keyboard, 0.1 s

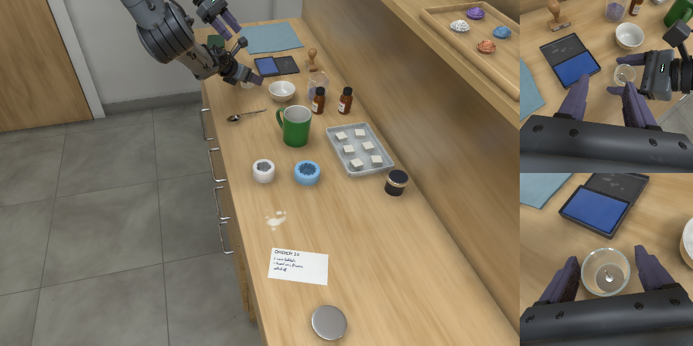R -39 739 1154, 48 65 59, 78 0 -63, 76. L -95 616 1227, 66 66 -36, -48 0 -88, 48. Base. Camera 1522, 0 72 69, 100 1 0

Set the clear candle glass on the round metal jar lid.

R> w1 x40
